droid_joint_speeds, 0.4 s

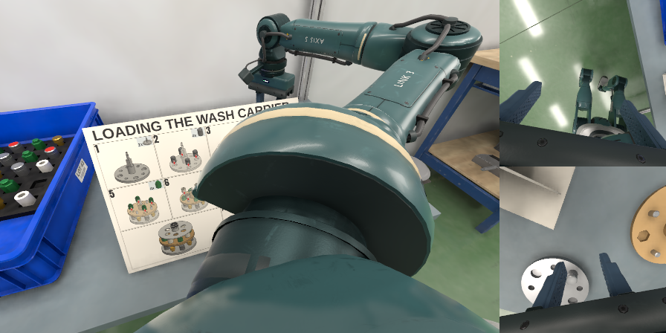R joints 70 124 -72 100 -80 88 -94, 177 -630 163, 0 -2 -100, 95 -30 1, 46. L joints 157 43 -121 99 138 -103 48, 353 220 407, 0 0 -100, 0 -100 0, 110. Torso joints 320. Base. Head -72 42. Camera 55 -80 474, 23 -71 -67, -95 -31 0

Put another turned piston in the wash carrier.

[-0.01, -0.04, 0.11, 0.09, 0.00, 0.07, -0.25, 0.58, 0.00, 0.00, 0.00, 0.00, 0.00, 0.00, 0.00, 0.00, 0.000, 0.000, 0.000, 0.000, 0.00, 0.00]
